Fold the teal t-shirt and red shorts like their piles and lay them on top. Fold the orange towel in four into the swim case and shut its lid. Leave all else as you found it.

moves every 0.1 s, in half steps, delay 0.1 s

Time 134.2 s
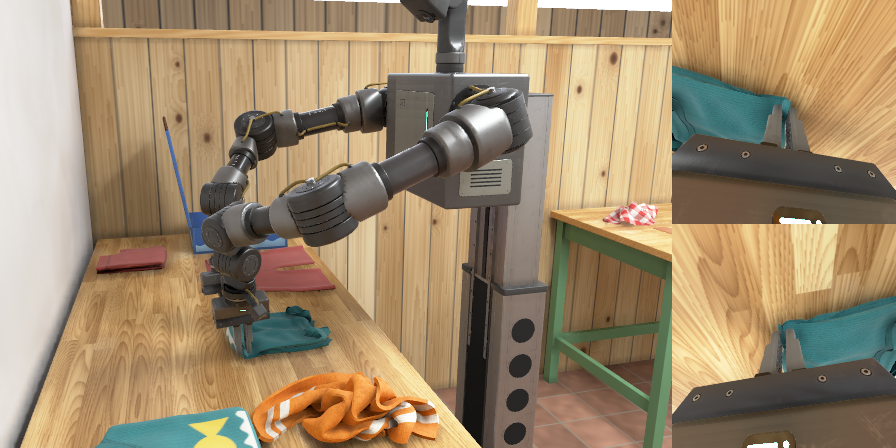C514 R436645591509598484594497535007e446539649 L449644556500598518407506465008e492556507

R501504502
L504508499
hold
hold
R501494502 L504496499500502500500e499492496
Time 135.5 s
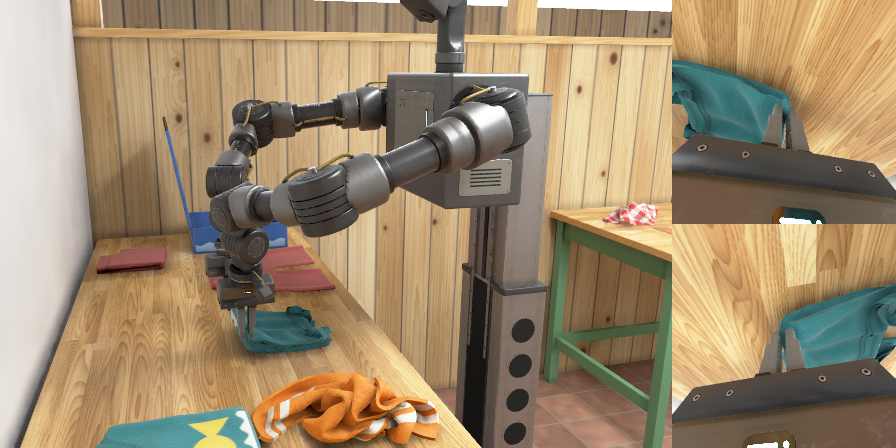C514 R438632592504598483595501532007e444530655 L451633557495598517406501466007e492548501

R509452503 L508452502499500506500e495456484
R512450504499502503500 L509450503499500506500e496454486
R512450504499502503500 L509448503498502504500e495450489
R515448505499502506500 L511446502498502504500e495450492
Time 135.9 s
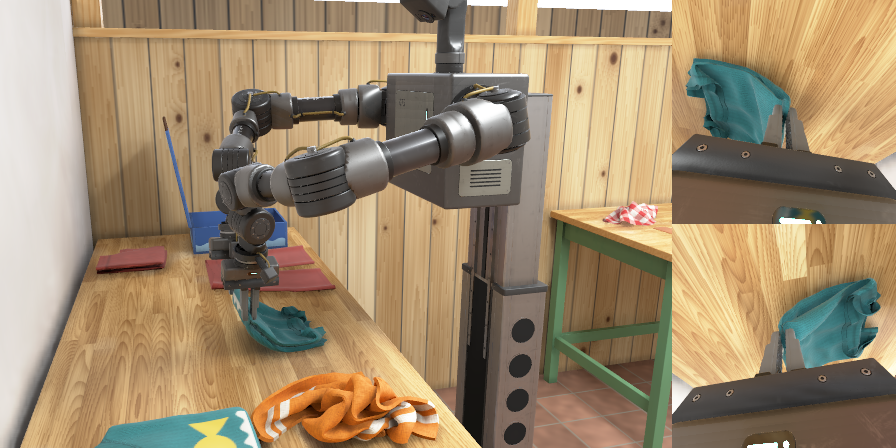C514 R440624592502598482595504531007e443525658 L452624557492598516406498467007e491541498

R516448506499502506500 L514448503498502504500e498452489
R516446506498502504500 L516446506501502504500e500448488
R518444505499502503500 L516446506501502504500e501448490
R518446505499502503500 L515446505498502504500e498442497
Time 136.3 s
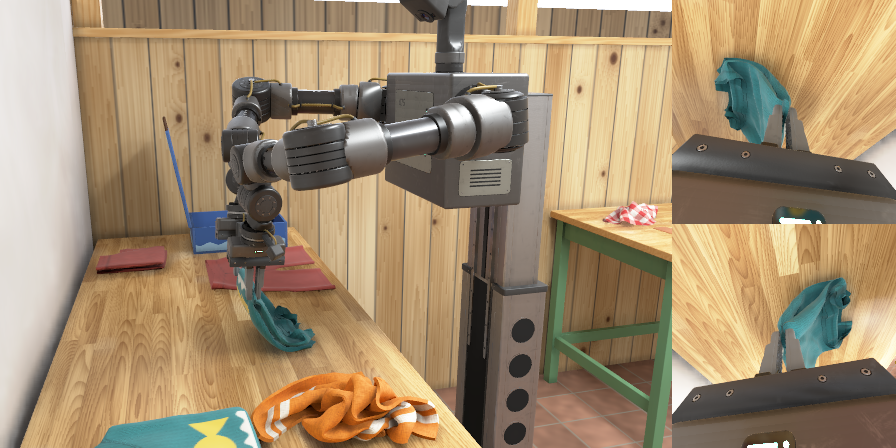C514 R443611593498598481595508530007e443515662 L455611558488598515405494468007e491528496

R517446503499502506500e503480508 L512444504498502504500e498438501
R513448506e505458508 L509446503498502504500e499444498
R511446505498502504500 L505444504499502506500e503450498
R509446503498502504500 L504446502e504448499
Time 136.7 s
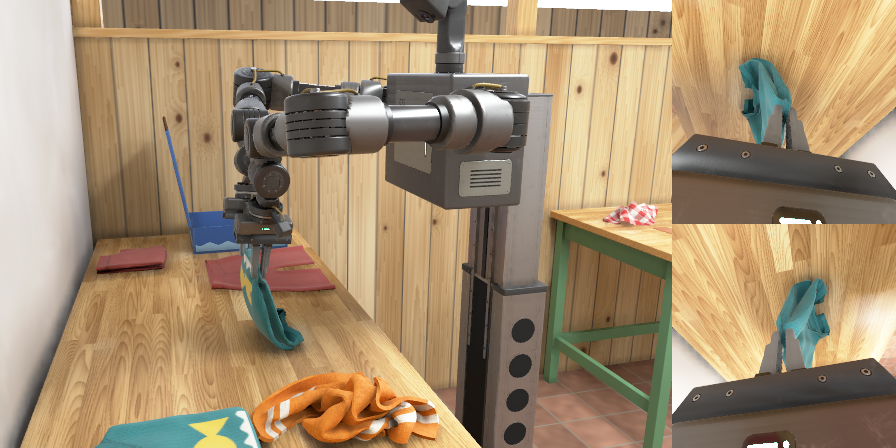C514 R446601594495598481595511529007e443509663 L457601559486598514405490469007e491519495

R508446502499504503500 L503446501498502504500e506438501
R505450504499502503500 L503448501498500504500e507442503
R505450504499502506500 L504450502498502504500
R504452502 L501452502499502506500
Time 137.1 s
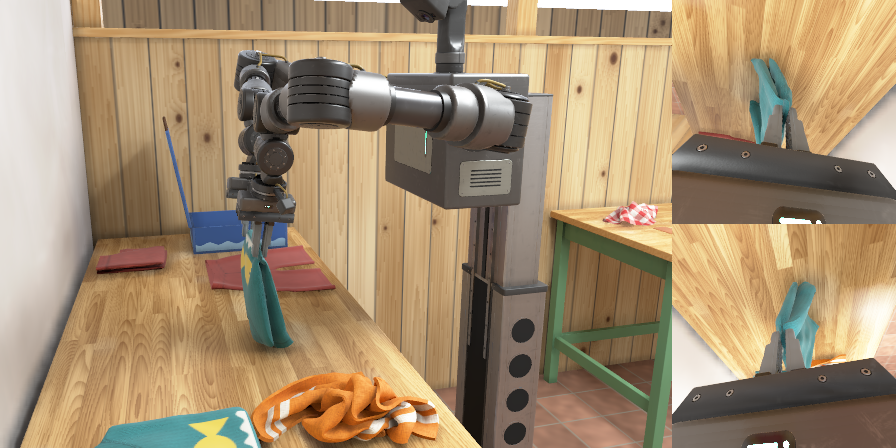C514 R448589595491597479595514527007e446498666 L458589559482598513406487470007e492505496

R504452502499502503500 L501454502
R503456501499502503500 L500458500498500504500e509454503
R503460501499502506500 L501460502498502504500e512446507
R501464502 L501462502498502504500e512454504
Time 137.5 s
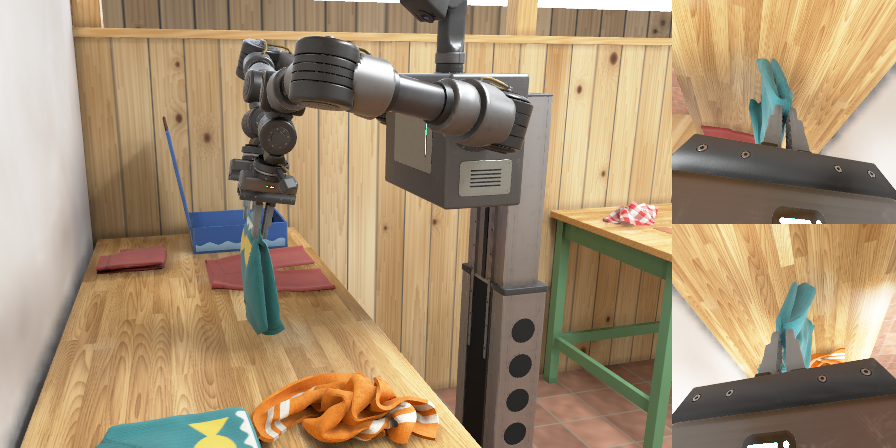C514 R448581595489597479595517526007e447493667 L458581559480597512406484471007e493499496

R501468502499502503500 L501466502498502504500e510468501
R500470500498502504500 L500470500501502504500
R502476499498502504500 L500476500501500504500
R500486500 L502486499499500503500
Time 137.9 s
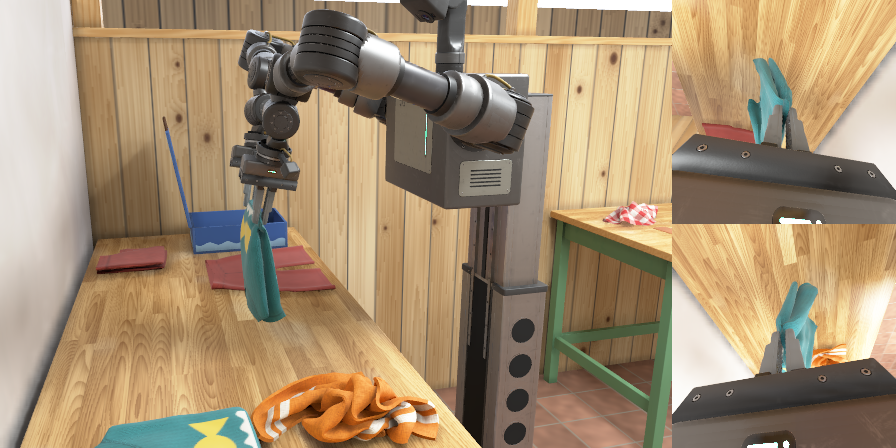C514 R449573596485596478595520524007e449487668 L458573559476596512406480473007e496491496

R500494500
hold
hold
hold
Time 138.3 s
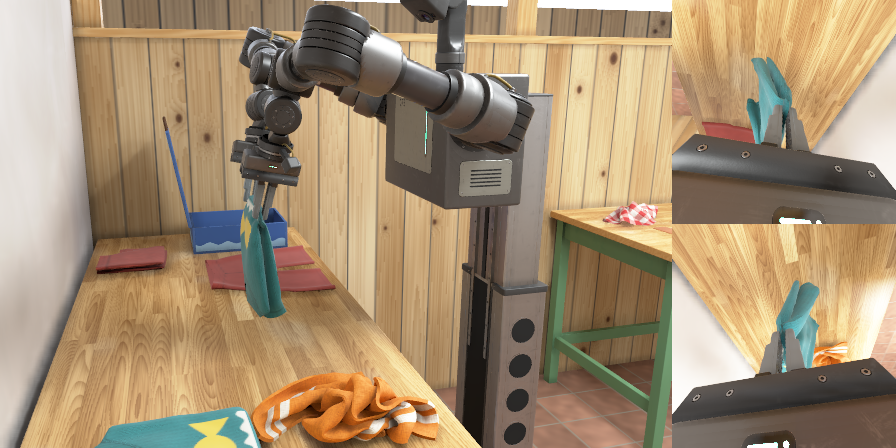C514 R449572595485596478595521524007e449487668 L458572559476596511406479473007e496490497

hold
B503500506
B508500518
B514500532
